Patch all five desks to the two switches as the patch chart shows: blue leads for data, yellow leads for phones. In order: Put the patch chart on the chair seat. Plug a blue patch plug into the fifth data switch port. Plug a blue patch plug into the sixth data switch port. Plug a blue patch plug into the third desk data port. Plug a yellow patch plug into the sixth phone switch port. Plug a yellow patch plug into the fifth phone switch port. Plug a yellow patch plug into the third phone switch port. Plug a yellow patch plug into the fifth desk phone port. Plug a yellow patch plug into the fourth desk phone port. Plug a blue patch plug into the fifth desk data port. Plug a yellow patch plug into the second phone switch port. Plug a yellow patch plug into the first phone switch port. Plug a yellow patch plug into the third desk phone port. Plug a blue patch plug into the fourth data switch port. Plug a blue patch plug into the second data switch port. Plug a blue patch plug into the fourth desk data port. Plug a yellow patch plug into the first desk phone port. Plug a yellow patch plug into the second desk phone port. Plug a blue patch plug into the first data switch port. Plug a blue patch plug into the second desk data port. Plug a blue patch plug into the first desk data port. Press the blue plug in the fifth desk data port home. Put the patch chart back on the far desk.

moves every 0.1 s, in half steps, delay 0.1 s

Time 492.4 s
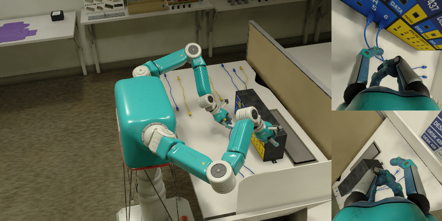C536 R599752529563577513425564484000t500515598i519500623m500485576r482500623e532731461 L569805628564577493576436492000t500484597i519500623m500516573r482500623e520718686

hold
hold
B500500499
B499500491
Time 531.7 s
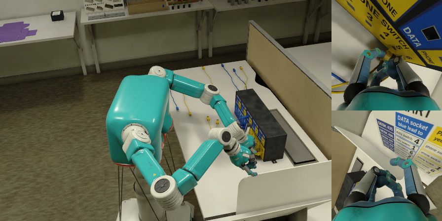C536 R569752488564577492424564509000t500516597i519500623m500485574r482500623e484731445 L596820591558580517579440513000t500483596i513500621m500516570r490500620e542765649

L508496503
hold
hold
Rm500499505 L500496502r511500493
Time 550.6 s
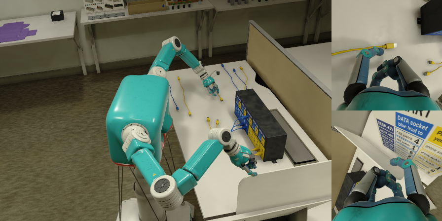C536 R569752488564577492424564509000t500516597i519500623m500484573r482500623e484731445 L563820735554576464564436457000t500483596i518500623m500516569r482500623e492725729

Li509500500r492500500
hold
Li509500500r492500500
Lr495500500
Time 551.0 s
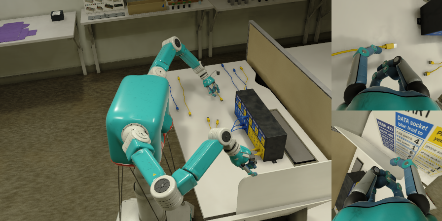C536 R569752488564577492424564509000t500516597i519500623m500484572r482500623e484731445 L563820735553577464564436457000t500483596i525500623m500516569r476500623e492725729

hold
hold
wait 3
L516504486
L533514472
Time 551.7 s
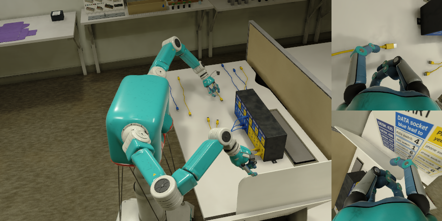C536 R569752488564577492424564509000t500516597i519500623m500484572r482500623e484731445 L563820735554577464564436457000t500483596i528500623m500516569r472500623e492725729

L537520471
L528522480
L513520488
L503514496
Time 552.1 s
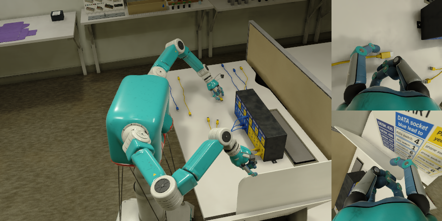C536 R569752488564577492424564509000t500516597i519500623m500484572r482500623e484731445 L570824730553577464564436457000t500483596i528500623m500516569r472500623e497729728

L498508500
hold
hold
hold
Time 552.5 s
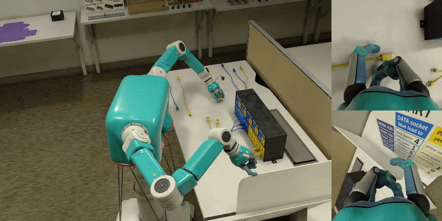C536 R569752488564577492424564509000t500516597i519500623m500484572r482500623e484731445 L570827729553577464564436457000t500483596i528500623m500516569r472500623e498731728

Li493500502r507500502
Li488500498r512500498
Li487500497r513500496
Li486500495r515500494
Li488500495r512500495
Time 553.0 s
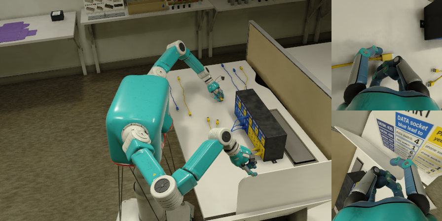C536 R569752488564577492424564509000t500516597i519500623m500484572r482500623e484731445 L570827729553577464564436457000t500483596i519500622m500516569r481500622e498731728

Li488500495r511500496
Li487500493r512500494
hold
Li488500493r512500493
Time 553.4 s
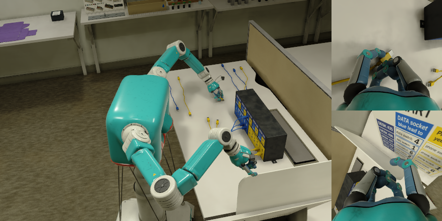C536 R569752488564577492424564509000t500516596i519500623m500484572r482500623e484731445 L570827729553577464564436457000t500483596i512500620m500516569r488500620e498731728

hold
hold
Li497500497r503500497
Li504500499r496500499
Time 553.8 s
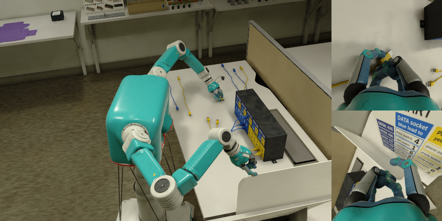C536 R569752488564577492424564509000t500517597i519500623m500484572r482500623e484731445 L570827729553577464564436457000t500483596i512500620m500516569r488500620e498731728

Li507500499r493500499
Li507500499r493500499
Li505500501r495500501
Li499500502r501500502
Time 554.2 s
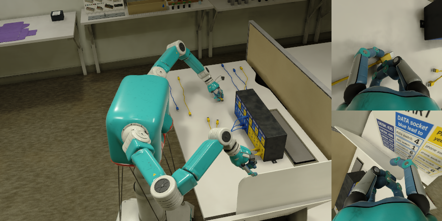C536 R569752488564577492424564509000t500516597i519500623m500484572r482500623e484731445 L570827729553577464564436457000t500483596i517500618m500516569r482500619e498731728

Li494500501r506500501
Li494500501r506500501
Li496500502r503500502
Lr502500502
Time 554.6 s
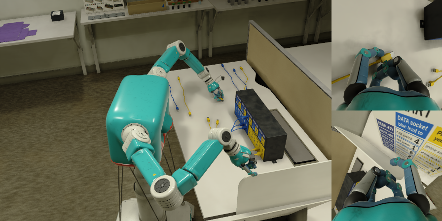C536 R569752488564577492424564509000t500516597i519500623m500484572r482500623e484731445 L570827729553577464564436457000t500483596i515500620m500516569r484500621e498731728

Li497500502r503500502
hold
Li498500502
L496498502i499500500
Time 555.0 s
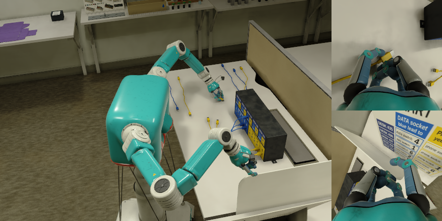C536 R569752488564577492424564509000t500517597i519500623m500484572r482500623e484731445 L570827729554577464564436457000t500483596i514500624m500516569r485500624e498731728

L491500509i500500499r501500499
L491498509i503500499r499500498
Li506500499r495500499
Li504500499r496500499
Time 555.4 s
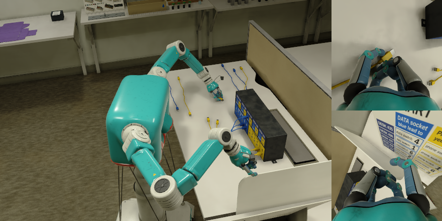C536 R569752488564577492424564509000t500516596i519500623m500484572r482500623e484731445 L569827730553577464564436457000t500483596i515500624m500516569r486500623e498731728

Li500500499r499500500
Li497500500
Lr502500501
hold
